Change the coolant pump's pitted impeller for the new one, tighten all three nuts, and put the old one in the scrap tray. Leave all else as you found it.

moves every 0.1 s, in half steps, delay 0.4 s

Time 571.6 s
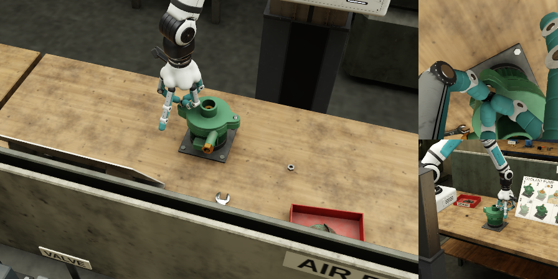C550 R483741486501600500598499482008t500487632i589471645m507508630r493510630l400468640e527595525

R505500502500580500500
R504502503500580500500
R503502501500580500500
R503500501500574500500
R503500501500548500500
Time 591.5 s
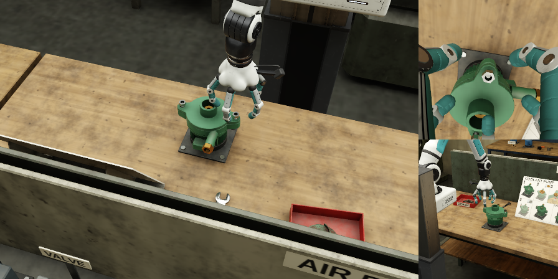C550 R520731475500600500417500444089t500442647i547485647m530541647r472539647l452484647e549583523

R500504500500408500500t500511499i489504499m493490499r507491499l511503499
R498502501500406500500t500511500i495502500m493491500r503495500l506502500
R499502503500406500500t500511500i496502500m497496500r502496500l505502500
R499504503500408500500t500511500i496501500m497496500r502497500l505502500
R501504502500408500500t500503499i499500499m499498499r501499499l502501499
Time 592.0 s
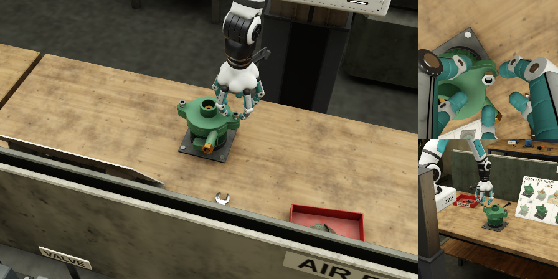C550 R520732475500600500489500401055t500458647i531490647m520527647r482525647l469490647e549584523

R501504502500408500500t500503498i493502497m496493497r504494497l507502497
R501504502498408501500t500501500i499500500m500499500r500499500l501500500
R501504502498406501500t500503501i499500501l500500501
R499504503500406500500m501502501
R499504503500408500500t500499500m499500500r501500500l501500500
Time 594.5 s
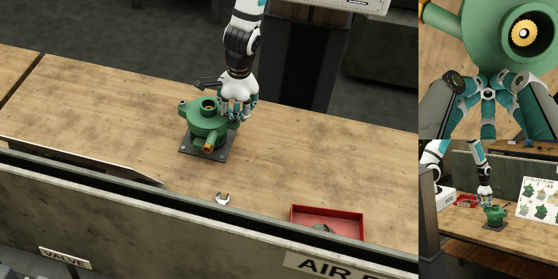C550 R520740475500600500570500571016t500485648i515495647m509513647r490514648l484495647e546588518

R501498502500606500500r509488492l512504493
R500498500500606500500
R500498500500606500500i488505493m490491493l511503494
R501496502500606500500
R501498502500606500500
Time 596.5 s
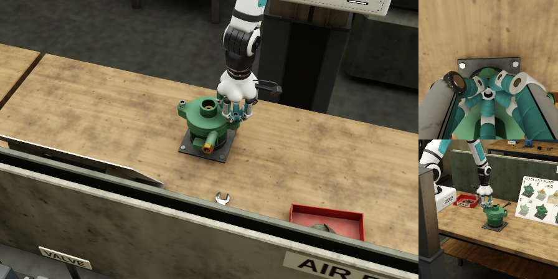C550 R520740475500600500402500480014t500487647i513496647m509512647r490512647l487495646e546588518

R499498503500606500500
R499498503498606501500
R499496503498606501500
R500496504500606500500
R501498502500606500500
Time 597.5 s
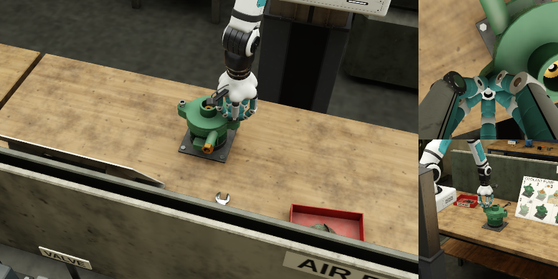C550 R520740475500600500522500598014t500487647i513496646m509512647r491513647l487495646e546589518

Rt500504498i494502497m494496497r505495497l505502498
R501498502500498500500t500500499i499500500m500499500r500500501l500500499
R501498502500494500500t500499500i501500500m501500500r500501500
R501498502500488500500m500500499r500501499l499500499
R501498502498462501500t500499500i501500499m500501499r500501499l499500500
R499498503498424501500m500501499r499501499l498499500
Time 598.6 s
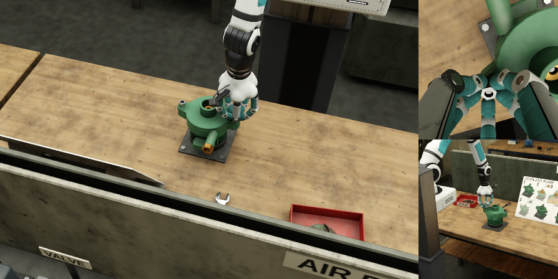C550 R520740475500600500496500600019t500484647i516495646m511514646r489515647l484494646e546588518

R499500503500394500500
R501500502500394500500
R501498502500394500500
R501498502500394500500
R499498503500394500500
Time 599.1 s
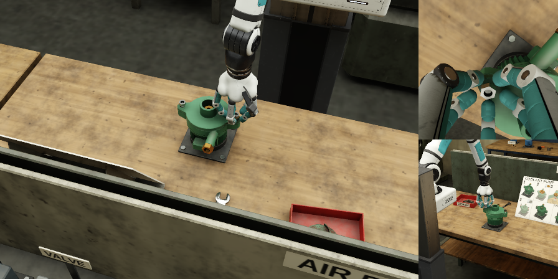C550 R520740475500600500414500552029t500478647i521493646m513518646r487518647l479493646e546588518

R499498503500394500500
R499498503500394500500
R501498502500394500500
R500498500500394500500
R498498501500394500500
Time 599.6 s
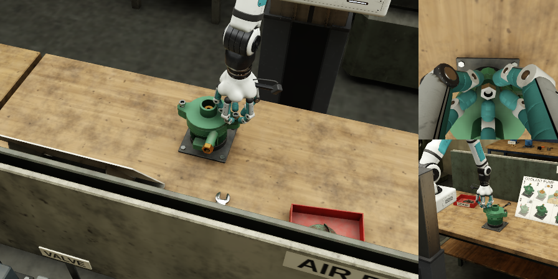C550 R520740475500600500410499456029t500478647i521493646m513518646r487518647l479493646e546588518

R499498503500394500500
R501498502500394500500
R501500502500392500500
R501500502500392500500
R501498502500394500500
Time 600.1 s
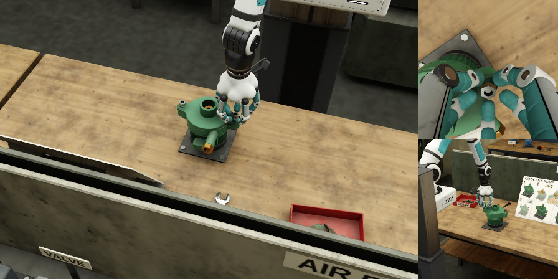C550 R520740475500600500488500401029t500478647i521493646m513518646r487518647l479493646e546588518

R500498500500394500500
R498498501500394500500
R499498503498394501500
R499498503498394501500
R501498502500394500500
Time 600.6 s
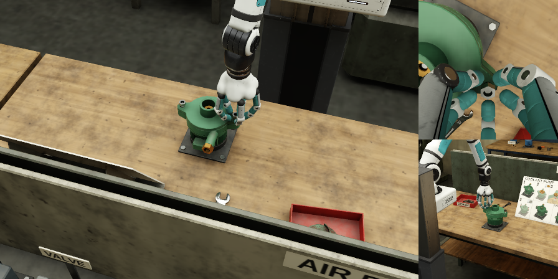C550 R520740475501600500577500436029t500478647i521493646m513518646r487518647l479493646e546589518

R501500502500394500500
R501500502500394500500
R500498504500408500500
R499498503500448500500
R499498503498484501500
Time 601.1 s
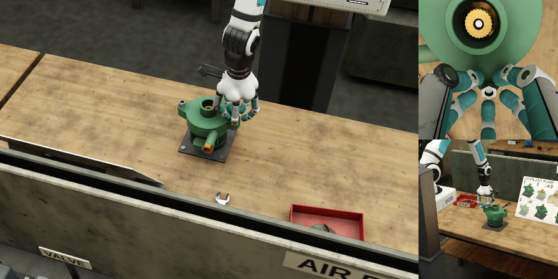C550 R520740475500600500595499531029t500478647i521493646m513518646r487518647l479493646e546589518

hold
hold
R501498502500502500500t500503500i499500500m499499500r501498500l501501500
R501498502500504500500t500505500i496501500m498497500r503496500l504502500
R499498503500504500500t500505500
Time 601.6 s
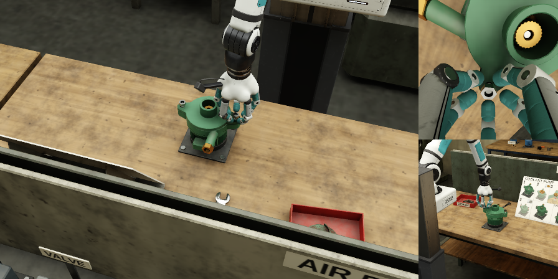C550 R520740475500600500566500575029t500478647i521493646m513518646r487518647l479493646e546589518

R499498503500506500500t500505500i496501500m498497500r503496500l504501500
R499498503500508500500t500505500i496501500m497497500r503496500l504501500
R501498502500514500500t500502500i496501500m497497500r503496500l504501500
R501500502500548500500t500500499i496502500m497496500r503495499l504501500
R499500503500586500500i500501500m497496500r501499499l505501500
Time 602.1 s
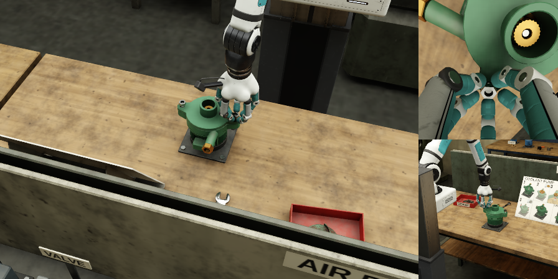C550 R520740475500600500568500573021t500483647i518494646m512516646r489515647l482494646e546588518

R499500503500604500500t500504498i497501498m499499499r502497498l502500499
R499500503500606500500t500508497i493502496m497496496r504494496l506502496
R499500503500606500500t500510496i489503494m494492494r507489494l511503493
R499498503500606500500t500511495i488503494m493490494r507488493l513503493
R501498502500606500500l512502493
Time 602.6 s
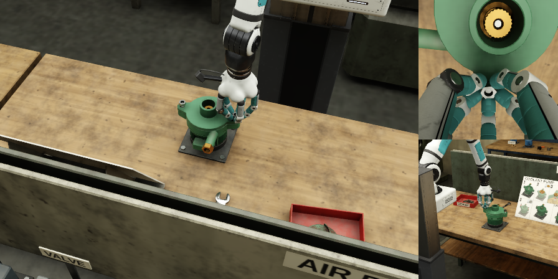C550 R520740475500600500594500534016t500483647i516495647m509513647r491512647l485495648e546588518

R501498502500606500500t500510495
R501498502500606500500m494491494
R501498502500606500500
R501498502498606501500
R499498503498606501500
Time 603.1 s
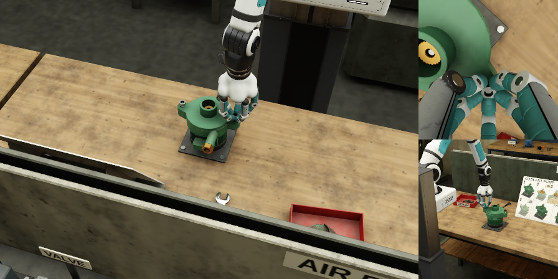C550 R520740475500600500580500440013t500485647i514496646m508512646r492511647l486496646e546589518

R499498503500606500500
R501498502499606498500i489502494m493492494l512501493
R501498502499606498500
R501498502500608500500
R501498502500608500500
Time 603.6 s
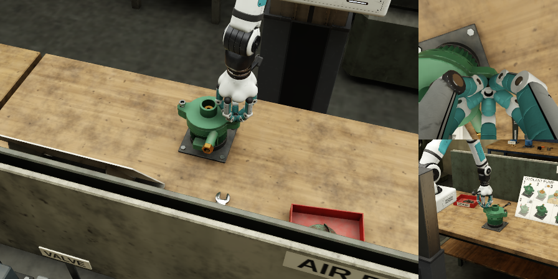C550 R520740475500600500493500400013t500485647i514496646m508512646r492511647l486496646e546588518

R501498502500606500500
R499498503500606500500
R501498502500606500500
R501498502498606501500
R501498502498606501500
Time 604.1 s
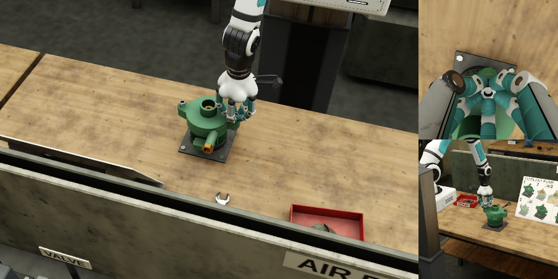C550 R520740475500600500412500452013t500485647i514496646m508512646r492511647l486496646e546589518

R501498502500606500500i489501494m494492494r506489493l513501493
R501498502500606500500
R500498500500606500500
R500498500500606500500
R499498503500606500500
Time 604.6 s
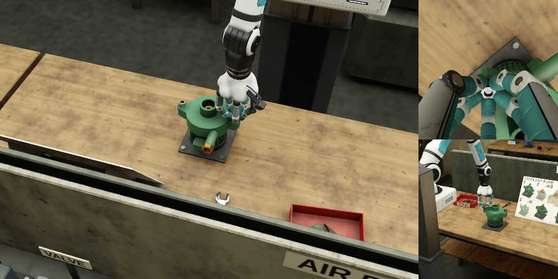C550 R520740475500600500412500548013t500485647i514496646m508512646r492511647l486496646e546589518

R498498501500606500500
R500498500500606500500t500511494i489500494m495493495
R500498500500578500500
R498498501500536500500
hold
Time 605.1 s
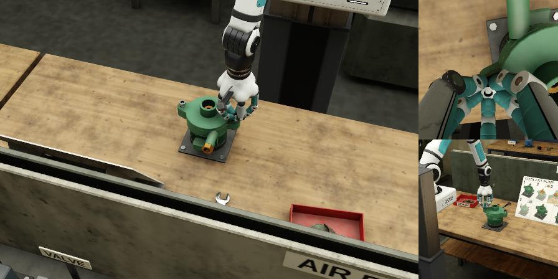C550 R520740475500600500492500600013t500485647i514495646m508512646r492511647l486496646e546589518

hold
Rt500508496i492500496m496495497r504492495l509500495
R499498503500494500500t500502499i498500499m499498499r501498499l503500499
R499498503500490500500t500499500i501500500m501500500r500501500l499500500
R499498503500482500500m501500500
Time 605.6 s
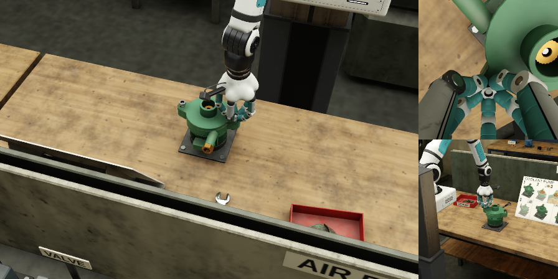C550 R520740475501600500537500593013t500485647i514495646m508512646r492511647l486496646e545589518

R499498503500448500500t500499500m501501500r500501500
R501498502500412500500i501499500l499500500
R501498502498396501500t500497499i503498499m502503499r498502499l497499499
R499498503498394501500t500494500i506497500m504505500r496506499l494498500
R499498503500394500500t500495500i505498500m504505500r496506499l496498500
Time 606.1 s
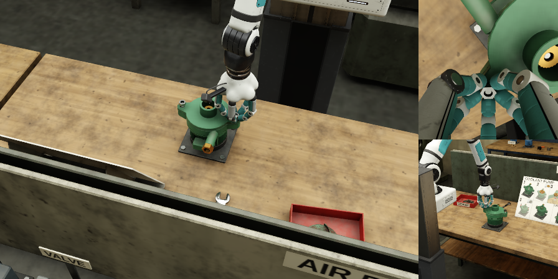C550 R520740475501600500525500597017t500483647i516496646m509513646r491513647l484496647e546589518

R501500502500394500500t500498500i502499501m502502501r497504500
R501500502500394500500r499501500
R500500504500394500500r500499500
R499498503500394500500
R501498502500394500500
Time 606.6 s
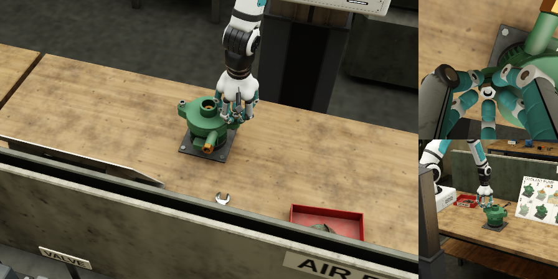C550 R520740475500600500435500576029t500478647i521493646m513519646r487518646l480494646e546589518

R501498502500394500500
R501498502500394500500
R498498501500394500500
R498498501500394500500
R499500503500394500500
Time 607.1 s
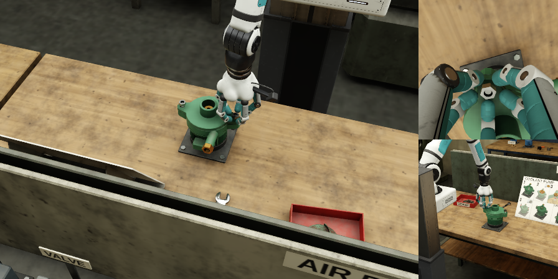C550 R520740475500600500401500486029t500478647i521493647m513518647r487518646l480494646e546589518

R499500503500394500500
R499498503500394500500
R501498502500394500500
R502498504500394500500
R501498502500394500500
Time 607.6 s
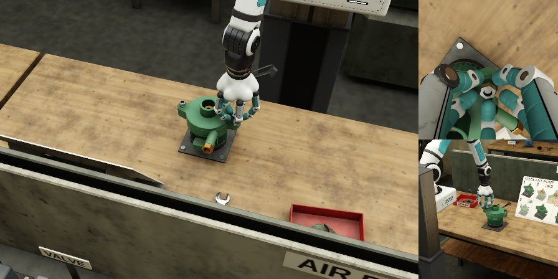C550 R520740475500600500458500409029t500478647i521493647m513518647r487518646l480494646e546589518

R499498503500394500500
R499498503500394500500
R498498501500394500500
R500498500498394501500
R501500502498394501500
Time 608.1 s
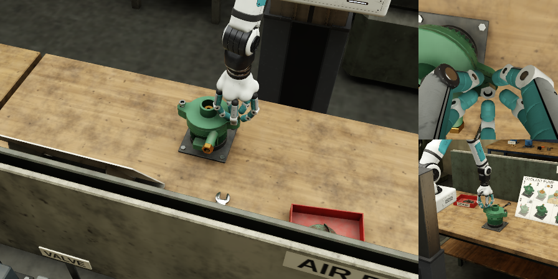C550 R520740475500600500553500415029t500478647i521493647m513518647r487518646l480494646e546589518

R501498502500394500500
R499498503500394500500
R499498503500394500500
R499498503500394500500
R501498502500422500500
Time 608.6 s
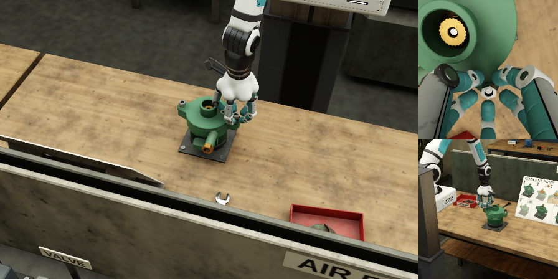C550 R520740475500600500600500499029t500478647i521493647m513518647r487518646l480494646e546589518

R501498502500464500500
hold
hold
R499498503498504501500t500503500i498501500m499498500r501499501l501500501
Rt500506500i495502500m497496500r503497501l504501501
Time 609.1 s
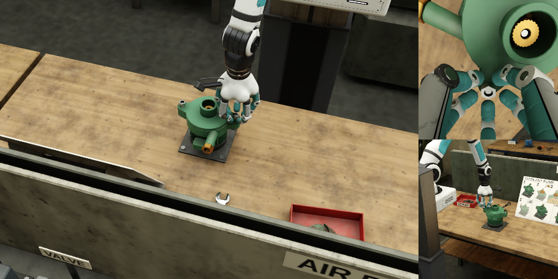C550 R520740475500600501567499574029t500478647i521493647m513518647r487518646l480494646e546589518

R499500503500504500500t500506500i495502500m497495500r503496500
R501500502500506500500t500506500i494502500m497495500r504495500l506502500
R500498500500508500500t500506499i494502499m497495499r504495499l506502499
R501498502500516500500t500502499i494502499m496495499r504495499l506502499
R501498502500550500500t500503498i497501498m498498498r502497498l503501498
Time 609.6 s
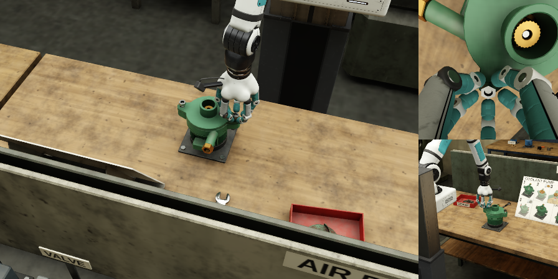C550 R520740475500600500567500574023t500482647i518494647m511516647r488516647l481494647e546588518

R501500502500586500500t500506497i493503496m495494496r504493496l507502496
R499500503500602500500t500509495i489505493m492491493r507490493l511504493
R499498503500606500500t500510495i487505492m490489492r508488492l512504493
R501498502500606500500
R501498502500606500500
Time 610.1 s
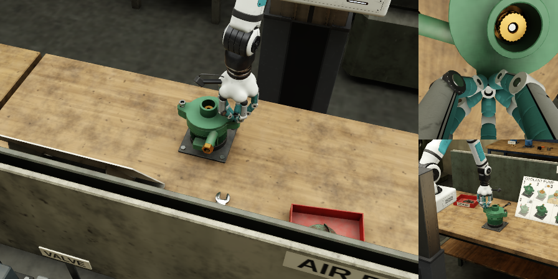C550 R520740475500600500586500552016t500485647i514495647m510513647r491513648l486495647e546589518

R501498502498606501500i488505493
R501498502498606501500
R501498502500606500500
R500498500500606500500
R500498500500606500500
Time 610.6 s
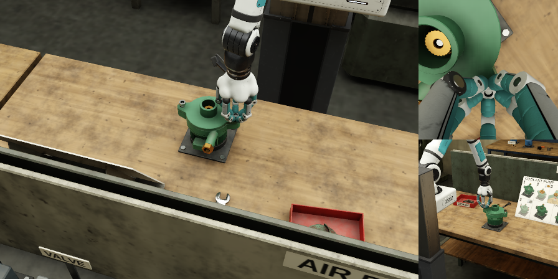C550 R520740475500600500590500457014t500487647i513495647m510512647r491512647l487496647e546589518

R500498500499606498500
R500498500499606498500
R500498500500606500500i488506493m490491493r509490493
R500498500500606500500
R500498500500608500500
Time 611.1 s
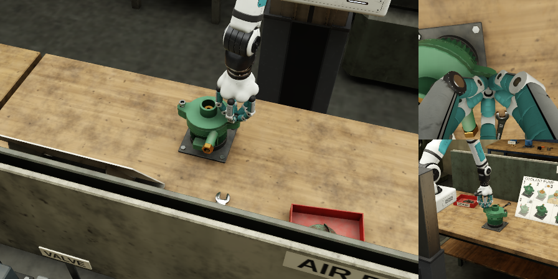C550 R520740475500600500513500401013t500486647i513495647m510511647r491512647l487495647e546589518

R500498500500608500500
R500498500498606501500
R498498501498606501500
R498498501500606500500m490492493r507489493l512503493
R498498501500606500500
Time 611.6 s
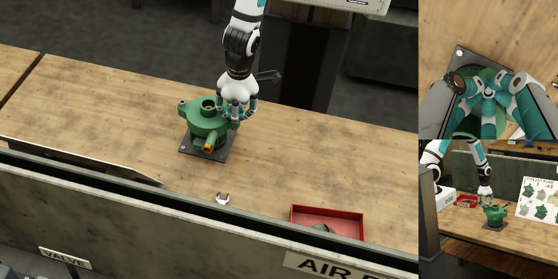C550 R520740475500600500423500436014t500486647i513495647m510511647r492513647l487495647e546589517

R498498501500606500500
R501498502498606501500
R499498503498608501500
R499498503500608500500
R499498503500606500500
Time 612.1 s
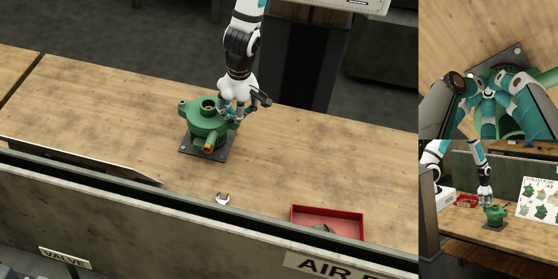C550 R520740475500600501404500529014t500486647i513495647m509512647r491513647l487495647e546589517

R499498503498606501500
R501498502498606501500i489507493m490491493r508488493l512504494
R501500502500606500500
R501500502500578500500
R502500504500536500500
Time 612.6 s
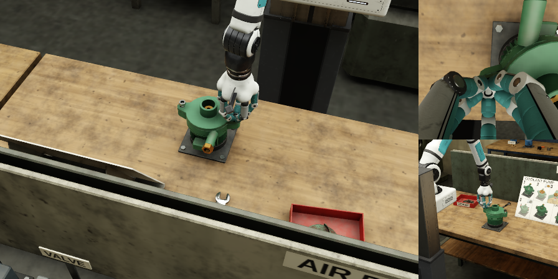C550 R520740475500600501473499596014t500486647i513495647m509512647r491513647l487495647e546589517

hold
Ri489506493m489492493r510489492l511504493
Ri489505493m490492493r510490492
R502498504t500504498i495503497m495496497r505495497l505502497
R500496504499496498500t500499500i500500501m500499500r499500500l500500501
